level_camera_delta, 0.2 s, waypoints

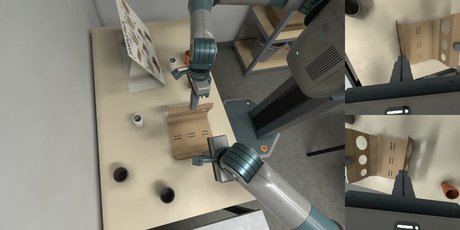R 126 643 317, 4 97 -23, -19 24 95, 1. L 167 644 115, -5 97 23, -19 -24 95, 1. Camera 779, 6 92 39, 100 -6 0

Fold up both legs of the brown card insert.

R493516535501500500499 L506515465499500500499
